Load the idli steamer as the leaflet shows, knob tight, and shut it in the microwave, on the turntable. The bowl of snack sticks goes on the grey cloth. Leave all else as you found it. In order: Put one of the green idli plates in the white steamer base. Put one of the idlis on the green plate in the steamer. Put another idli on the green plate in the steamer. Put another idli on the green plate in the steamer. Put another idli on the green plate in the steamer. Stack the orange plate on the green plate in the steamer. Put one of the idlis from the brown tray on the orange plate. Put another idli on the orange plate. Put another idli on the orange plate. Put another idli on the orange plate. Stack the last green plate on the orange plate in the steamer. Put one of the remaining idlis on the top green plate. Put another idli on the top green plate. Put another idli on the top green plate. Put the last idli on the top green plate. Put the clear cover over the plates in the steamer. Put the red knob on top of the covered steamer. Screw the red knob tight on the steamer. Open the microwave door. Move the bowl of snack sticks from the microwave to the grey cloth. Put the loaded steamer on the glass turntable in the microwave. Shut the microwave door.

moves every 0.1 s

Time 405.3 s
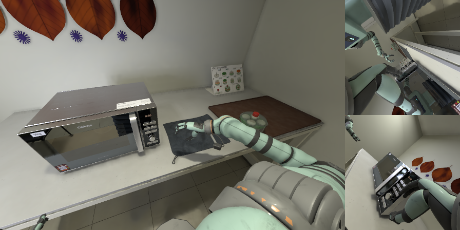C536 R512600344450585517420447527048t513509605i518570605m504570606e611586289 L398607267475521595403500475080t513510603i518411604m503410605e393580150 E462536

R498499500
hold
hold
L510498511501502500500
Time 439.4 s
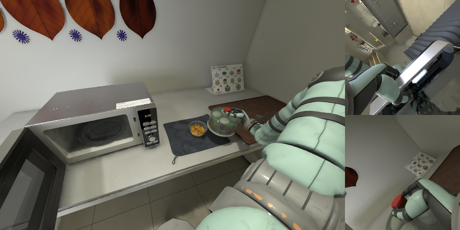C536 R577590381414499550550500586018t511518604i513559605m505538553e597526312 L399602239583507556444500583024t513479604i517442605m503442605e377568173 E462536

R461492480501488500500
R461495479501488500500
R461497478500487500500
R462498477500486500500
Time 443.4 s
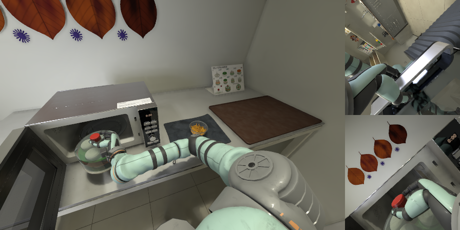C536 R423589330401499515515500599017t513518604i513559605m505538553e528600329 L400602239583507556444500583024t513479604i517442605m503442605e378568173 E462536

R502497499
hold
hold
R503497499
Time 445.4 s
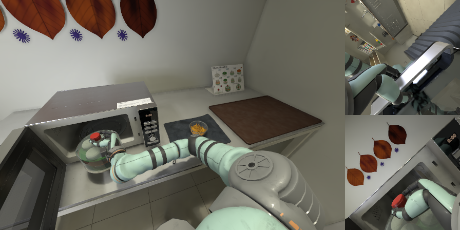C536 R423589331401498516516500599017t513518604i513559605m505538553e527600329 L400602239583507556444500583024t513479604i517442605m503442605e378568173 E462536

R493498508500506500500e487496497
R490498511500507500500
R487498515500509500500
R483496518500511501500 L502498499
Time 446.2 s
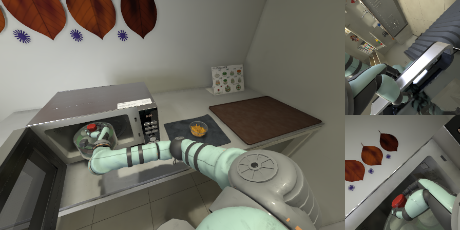C536 R409590348409498542542500591017t513518604i513559605m505538553e509597323 L400603239583507556444500583024t513479604i517442605m503442605e378568173 E462536

R489497526500505500500e482487498
R490496528500503500500e485489498
R490496530500502500500e487487499
R491496532e487486500
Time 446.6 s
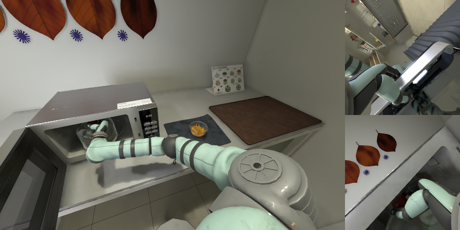C536 R404590359412498547547500588017t513518604i513559605m505538552e502592322 L400603239583507556444500583024t513479604i517442605m503442605e378568173 E462536

R492497532e488487499
R493497528e488488498
R495496522
R497495517
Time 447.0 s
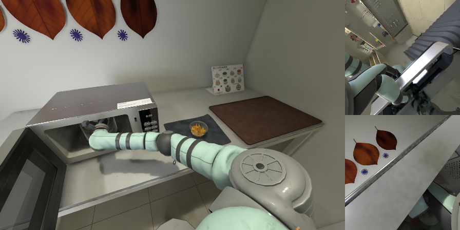C536 R399590372412498548548500588017t513518604i513559605m505538553e498587321 L400603238583507556444500583024t513479604i517442605m503442605e378568173 E462536

R499495513
R500495509
R501496506
R502499502
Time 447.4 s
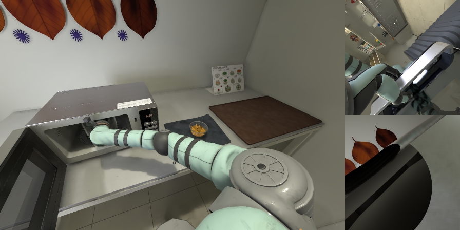C536 R397590378412498548548500588017t513518604i513559605m505538552e495585320 L400603238583507556444500583024t513479604i517442605m503442605e378568173 E462536

R503502499
R503504499
R503503499
R502501499
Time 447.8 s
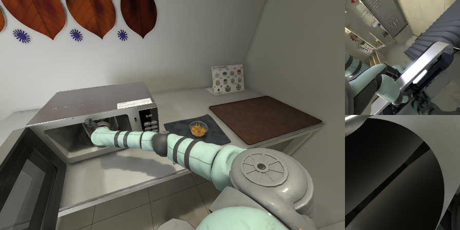C536 R397593378412498548548500588017t513518604i513559605m505538553e494585319 L400603238583507556444500583024t513479604i517442605m503442605e378568173 E462536

R501500500
R501500500
R502501500t504522494i503477492
Rt501508499i501492498
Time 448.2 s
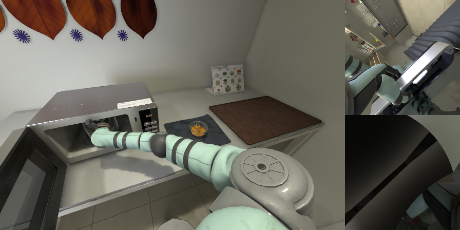C536 R396594379412498548548500588017t514518604i513559605m505538552e493585318 L400603239583507556444500583024t513479604i517442605m503442605e378568173 E462536

Rt499500500i500501500
Rt499499500i500502500
Rt500499500i500502500
Rt500499500i500502500
R503499499t500495499i500505500m500500502
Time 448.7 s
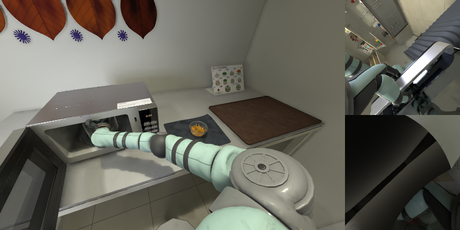C536 R396594379412498548548500588022t514515605i513561606m505538552e492585318 L400603239583507556444499583024t513479604i517442605m503442605e378568174 E462536

Rt499490499i500510500m500499505
Rt499490500i500511500m500498506
Rt499494500m500499506
Rm500500505
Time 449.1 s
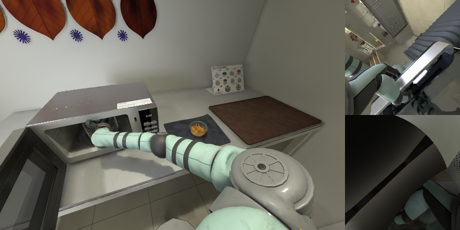C536 R396594379412498548548500588036t513505604i513573606m505536559e492585318 L400603239583507556444499583024t513479604i517442605m503442605e378568173 E462536

hold
hold
R502498500m500500501
hold
hold
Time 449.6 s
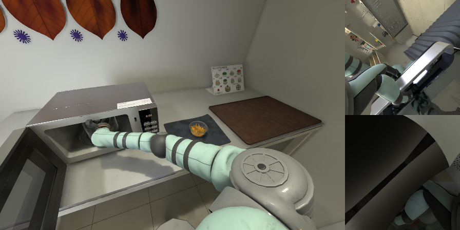C536 R396594379412498548548500588037t513505604i513574606m505536562e492585318 L400603239583507556444499583024t513479604i517442605m503442605e378568174 E462536

R509497495
R516496490
R522495485e526511515
R525495480500499501500e528511515
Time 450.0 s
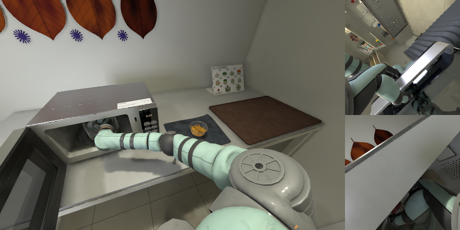C536 R402593375412498548548500588037t513505604i513574606m505536562e501589323 L400603239583507556444500583024t513479604i517442605m503442605e378568173 E462536

R524496473500498501500
R521496467500497500500
R519495462501497500500
R519495459501497501500
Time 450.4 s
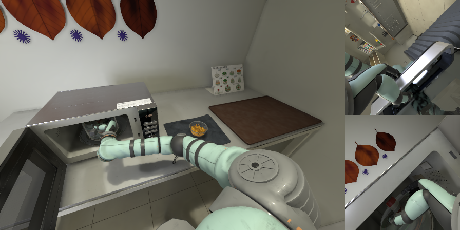C536 R412592359410498544544500590037t513505604i513574606m505536562e511595326 L400603239583507556444499583024t513479604i517442605m503442605e378568173 E462536

R520495459500496501500e516511500
R519495461500496500500e514509500
R516496468501497500500e509508497
R513498475501498501500e507508496
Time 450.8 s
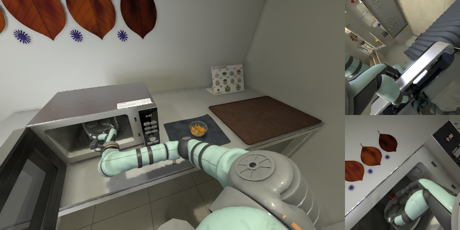C536 R418591344408498539539500592037t513505604i513574606m505536562e518600326 L400603239583507556444499583024t513479604i517442605m503442605e378568174 E462536

R509498485
R504499493
hold
hold
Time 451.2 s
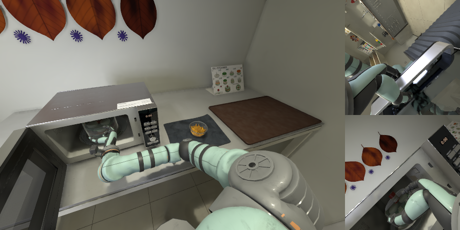C536 R420591340408498539539500592037t513505604i513574606m505536562e519602325 L400603239583507556444500583024t513479604i517442605m503442605e378569174 E462536

hold
hold
R520498499500494500500 L507498501499499500500
R538499499500488500500 L513498504499498500500
R550500499500485500500 L524498508500496500500
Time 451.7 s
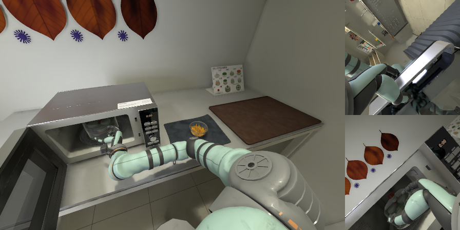C536 R428591340405498530530500595037t513505604i513574606m505536562e530602329 L402603240582507557443500582024t513479604i517442605m503442605e379569173 E462536

R557500498500483500500 L533499512500495500500
R558500497500482500500e575472515 L538499517500493500500
R555499497500482500500e573464509 L541498521500491500500
R553499500500484500500e570459501 L541497526500491500500
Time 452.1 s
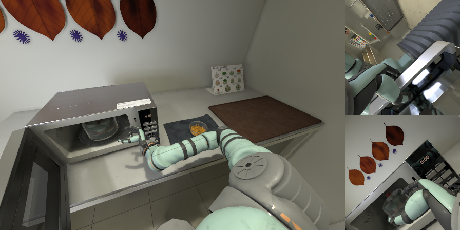C536 R451591338400498505505500600037t513505604i513574606m505536562e561590334 L417603247576507565435500576024t513479604i517442605m503442605e379572170 E462536

R553498504500487500500 L540497531500491500500
R553499509500492500500 L538497533500491500500
R553499513 L536498533500491500500e500517516
R553499517500501500500 L535499534500490500500
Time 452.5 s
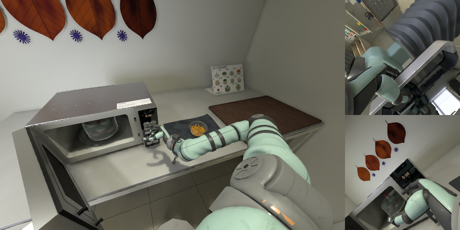C536 R474591341400499492492500600037t513505604i513574606m505536562e587571329 L434602262567507574426501567024t513479604i517442605m503442605e379580176 E462536

R553499520500503500500 L533499535500490500500
R551498521500505501500 L531499537500491500500
R549498521501506501500 L530499539500491500500
R548499521500506500500 L528499542500490501500
